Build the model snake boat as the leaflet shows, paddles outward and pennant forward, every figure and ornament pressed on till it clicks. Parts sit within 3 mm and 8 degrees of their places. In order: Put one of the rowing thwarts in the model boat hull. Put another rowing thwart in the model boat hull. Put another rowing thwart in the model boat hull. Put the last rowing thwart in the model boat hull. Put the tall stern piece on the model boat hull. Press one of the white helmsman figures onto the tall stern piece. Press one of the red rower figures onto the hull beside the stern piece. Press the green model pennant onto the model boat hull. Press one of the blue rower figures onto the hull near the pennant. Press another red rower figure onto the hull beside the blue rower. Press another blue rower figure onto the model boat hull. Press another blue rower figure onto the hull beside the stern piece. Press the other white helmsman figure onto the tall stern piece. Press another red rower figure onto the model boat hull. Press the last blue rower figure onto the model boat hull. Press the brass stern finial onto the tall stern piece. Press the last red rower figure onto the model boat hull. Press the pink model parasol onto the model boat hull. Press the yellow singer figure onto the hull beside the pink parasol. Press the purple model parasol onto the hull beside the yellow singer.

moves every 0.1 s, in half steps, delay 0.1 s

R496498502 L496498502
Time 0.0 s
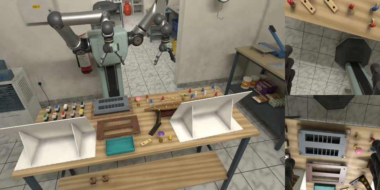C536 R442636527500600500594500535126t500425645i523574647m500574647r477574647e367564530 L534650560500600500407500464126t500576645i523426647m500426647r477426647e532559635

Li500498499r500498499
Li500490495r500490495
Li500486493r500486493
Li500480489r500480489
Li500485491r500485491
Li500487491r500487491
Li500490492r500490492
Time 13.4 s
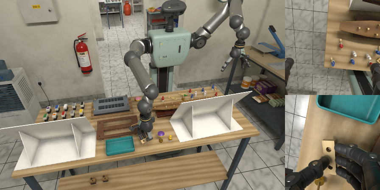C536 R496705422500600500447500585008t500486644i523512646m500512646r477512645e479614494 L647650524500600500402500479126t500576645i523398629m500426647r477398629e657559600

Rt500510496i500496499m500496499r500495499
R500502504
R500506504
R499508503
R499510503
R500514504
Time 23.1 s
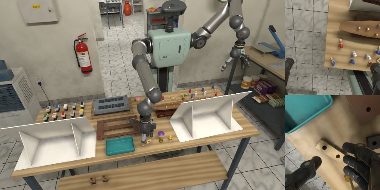C536 R497704421501600506535494593036t500472645i523525646m500526646r477526646e490620493 L647650524500600500402500479126t500576645i523398629m500426647r477398629e657559600

R498492505501536502500e502498499
R500492504501536502500e500496500
R500492506500536500500e496496500
R498490505498536501500
R498492505498536501500
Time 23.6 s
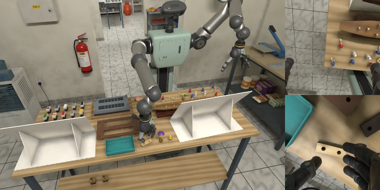C536 R497701421502600505565495576036t500472645i523525646m500526646r477526646e488617493 L648650524500600500402500479126t500576645i523398629m500426647r477398629e657559600

R498494505500536500500e500500500
R498492505501536502500e502498499
R498492505501536502500e503498501
R498492505500536500500
R500490504500536500500
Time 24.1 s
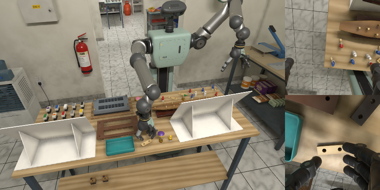C536 R497700421503600505587495549036t500472645i523525646m500526646r477526646e487616493 L648650524500600500402500479126t500576645i523398629m500426647r477398629e657559600

R500492506500536500500e500498500
R500492506499536503500e494492500
R498490505499536503500e496496500
R498492505500536500500e498498501
R500492504500534500500e500496500
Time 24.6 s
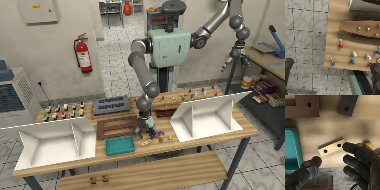C536 R497698421503600503599496517036t500472645i523525646m500526646r477526646e484614493 L647650524500600500402500479126t500576645i523398629m500426647r477398629e657559600

R500492504500536500500
R500492504500536500500
R498494505501536502500e500500500
R498492505499536503500e498494501
R498490505499536503500e500498500
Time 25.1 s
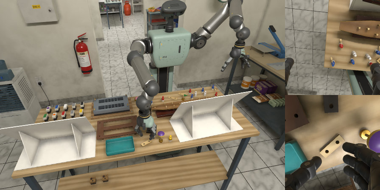C536 R497696421503600502598498482036t500472645i523525646m500526646r477526646e483613494 L648650524500600500402500479126t500576645i523398629m500426647r477398629e657559600

R498492505500536500500e503500501
R498494505500536500500e504500500
R500490504499536503500e506500500
R502492504499536503500e508502499
R500494504500534500500e506502500
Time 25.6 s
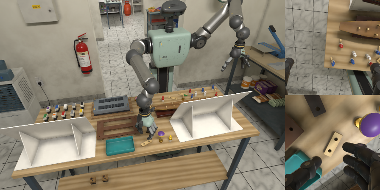C536 R497694421501600501586499450036t500472645i523525646m500526646r477526646e482612494 L647650524500600500402500479126t500576645i523398629m500426647r477398629e657559600

R500490504500536500500e506498500
R498492505499536503500e506500500
R500492504499536503500e508498499
R499492503500534500500e509498501
R499492503500528500500
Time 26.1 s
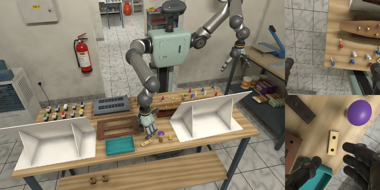C536 R497692421501600500565500424036t500472645i523525646m500526646r477526646e482610494 L647650524500600500402500479126t500576645i523398629m500426647r477398629e657559600

R498494505499522503500
R500494504498516501500
R500498504500510500500
hold
hold
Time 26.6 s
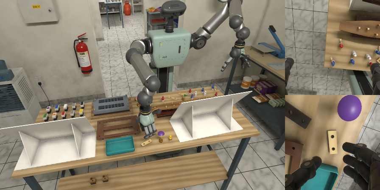C536 R497692421500600500554500416036t500472645i523525646m500526646r477526646e482610494 L647650524500600500402500479126t500576645i523398629m500426647r477398629e657559600

hold
hold
Rt500498501i500505501m500503501r500504501
Rt500486504i500519503m500514504r500519503
Rt500473505i500547500m500531504r500547500
Rt500461501i500559491m500541500r500560490
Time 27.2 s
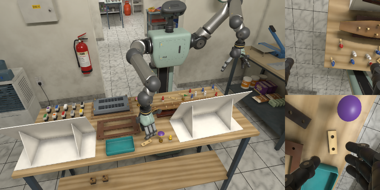C536 R497692421500600500554500416059t500462648i523544650m500538650r477544650e482610494 L647650524500600500402500479126t500576645i523398629m500426647r477398629e657559600

Rt500464497i500552485m500536496r500553484
Ri500530486
Rt500485496i500513492r500515491
Ri500511491m500503499r500510492
hold
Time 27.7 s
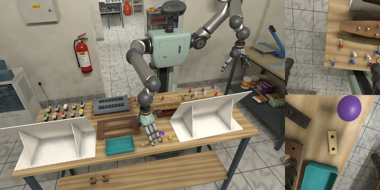C536 R497692421500600500554500416126t500426646i523596634m500574647r477599633e482610494 L647650524500600500402500479126t500576645i523398629m500426647r477398629e657559600

Rt500502499m500496500
R498500505t500507499m500493500
R498504505t500510500m500490500
R500506504t500510500m500490500
R500508504t500509500m500489500
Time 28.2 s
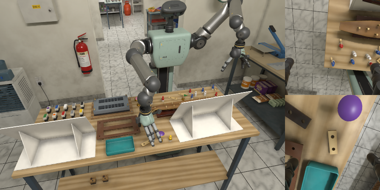C536 R497693421500600500554500416111t500434645i523602629m500564647r477600632e482610494 L647650524500600500402500479126t500576645i523398629m500426647r477398629e657559600

R500510504t500508500m500489500
R500514504t500506500m500489500
R500514504t500506500m500489500
R500514504t500506499m500489498
R498514505t500507499m500489493
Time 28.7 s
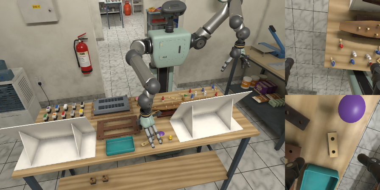C536 R497696421500600500554500416085t500444646i523602629m500547647r477600632e481612494 L647650524500600500402500479126t500576645i523398629m500426647r477398629e657559600

R498514505t500508499m500489489
R497512503t500509499m500489486
R500512504t500509497m500490490
R500512504t500509493m500490494
R500514504t500509490m500496498
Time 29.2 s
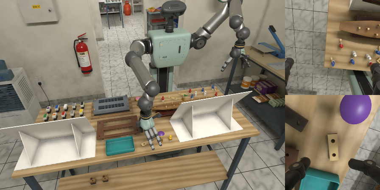C536 R497700422500600500554500416056t500456643i523602629m500530631r477600632e480614494 L647650524500600500402500479126t500576645i523398629m500426647r477398629e657559600

R500514504t500510487m500497499
R500514504t500510489m500496500
R499512503t500509493
R499514503t500508497
R500514504t500498504
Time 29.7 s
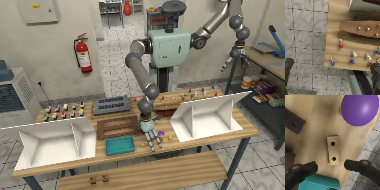C536 R497704422500600500554500416036t500470628i523602629m500524631r477600632e480617493 L647650524500600500402500479126t500576645i523398629m500426647r477398629e657559600

R500512504500502500500t500498502i500498502m500495498r500501499
R499508503t500503500i500501500m500500499r500504497
R499506503m500501500
Rm500502501r500503497
R500500504
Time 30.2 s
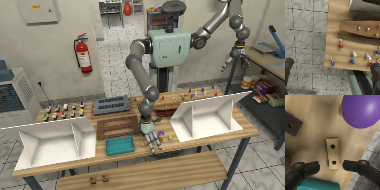C536 R497707422500600500553500415033t500473629i523603629m500524630r477602629e481618493 L647650524500600500402500479126t500576645i523398629m500426647r477398629e657559600

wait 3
R499500503
R499502503
R500506504
R500508504
R499512503
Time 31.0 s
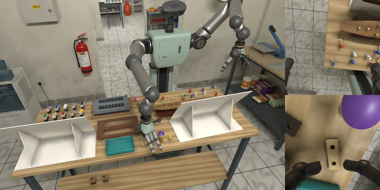C536 R498708422500600500554500416032t500474629i523603629m500524631r477603629e481619493 L647650524500600500402500479126t500576645i523398629m500426647r477398629e657559600

R499514503
R500516504
R499514503
R499514503
R501516502
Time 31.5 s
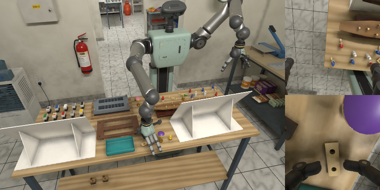C536 R498712421500600500553500415032t500474629i523603629m500524631r477603629e482622493 L647650524500600500402500479126t500576645i523398629m500426647r477398629e657559600

R501514502
R501510502
R499504503
R500502504
hold
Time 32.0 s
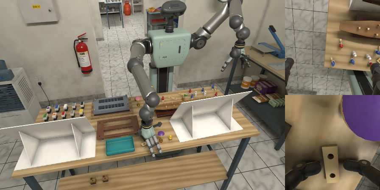C536 R498716421500600500554500416032t500474629i523603629m500524631r477603629e483624492 L648650524500600500402500479126t500576645i523398629m500426647r477398629e657559600

hold
R497500503
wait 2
R500500504
R500502504
hold
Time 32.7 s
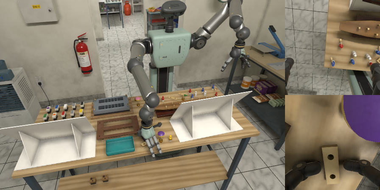C536 R498716421500600500553500415032t500474629i523603629m500524630r477603629e483624492 L647650524500600500402500479126t500576645i523398629m500426647r477398629e657559600

hold
Rt500503500m500497500
Rt500504500m500495500
hold
Rt500504500m500496500
Rm500496500
Rt500503500m500496500
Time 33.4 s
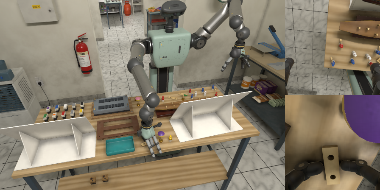C536 R498716421500600500553500416023t500478629i523603629m500519630r477603629e483625492 L647650524500600500402500479126t500576645i523398629m500426647r477398629e657559600

Rt500503500m500496500
Rt500504500m500499500
Rt500500499i500499501m500498499r500499501
Rt500501499i500495504m500496498r500494505
Ri500494505m500495498
Rt500503499i500494505m500494498r500494505
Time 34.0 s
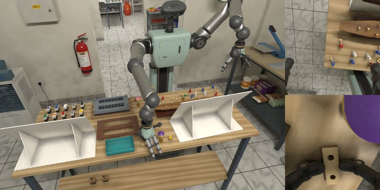C536 R498716421500600500553500416019t500479628i523599632m500516630r477599632e483625492 L648650524500600500402500479126t500576645i523398629m500426647r477398629e657559600

Ri500494505r500494505
Ri500494505r500494505
Ri500493505r500493505
R498496505
R498488505i500498501
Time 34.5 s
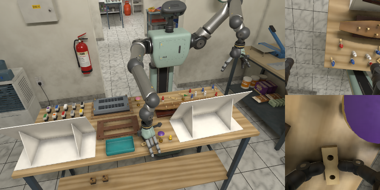C536 R498716421500600500554500416018t500479628i523590639m500515630r477590639e483624492 L648650524500600500402500479126t500576645i523398629m500426647r477398629e657559600

R499482503i500498501r500497502
R499478503i500497502r500497502
R500478504
R500480504i500496502
R499480503i500498501
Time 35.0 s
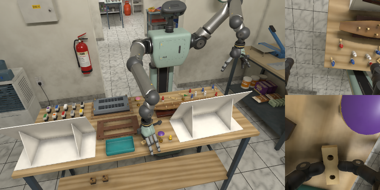C536 R498711421500600500554500416018t500479628i523587641m500515630r477587641e482621493 L647650524500600500402500479126t500576645i523398629m500426647r477398629e657559600

R499480503
R500484504i500498501
hold
hold
hold
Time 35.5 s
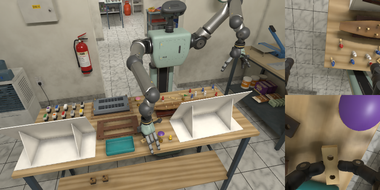C536 R498708421500600500553500416018t500479628i523584642m500515630r477586641e482620493 L647650524500600500402500479126t500576645i523398629m500426647r477398629e657559600

R500492504
R498484505
R497472508i500498501
R498462510
R496448512e490464506
R493438516500498500500
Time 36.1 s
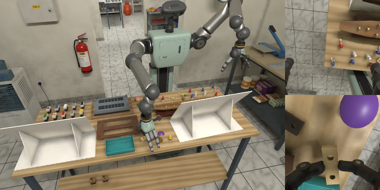C536 R498702422500600500554500416018t500479628i523582643m500515630r477586641e479614494 L647650524500600500402500479126t500576645i523398629m500426647r477398629e657559600

R493438520500492500500
R493440525500484500500
R493440529500476500500e476448516
R492440534502470499500e476444521
R493440542502466499500
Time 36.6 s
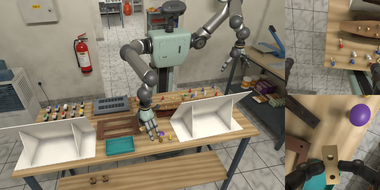C536 R496685428500600500565500424018t500479628i523582643m500515630r477586641e471600498 L647650524500600500402500479126t500576645i523398629m500426647r477398629e657559600

R496440547500466500500e468450528
R497444551500468500500e473446533
R499446555502468499500e473452533
R501456556502468499500e471464529
R504466557500468500500
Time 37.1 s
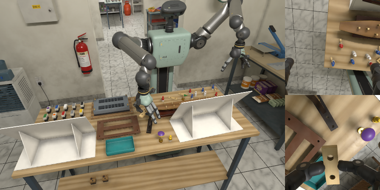C536 R495670441500600500585499448018t500479628i523582643m500515630r477586641e460586508 L647650524500600500402500479126t500576645i523398629m500426647r477398629e657559600

R506480556500466500500
R508490557502468499500
R514496559503468501500
R521496561501468502500
R527498565500468500500
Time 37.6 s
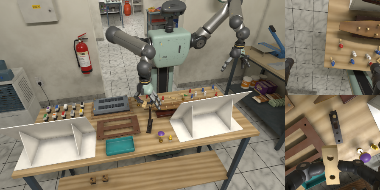C536 R498667456500600500597500477018t500479628i523582643m500515630r477586641e451583514 L647650524500600500402500479126t500576645i523398629m500426647r477398629e657559600

R532498567502468499500
R535500563502468499500e496488510
R540500559500468500500
R542500554500468500500
R541502548502472499500
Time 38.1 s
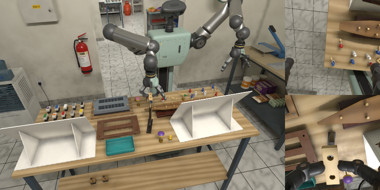C536 R508667473500600499600501508018t500479628i523582643m500515630r477586641e450580517 L647650524500600500402500479126t500576645i523398629m500426647r477398629e657559600

R544506543502484499500
R545512540
R547520539
R547524535e528502484
R541522531e529500486
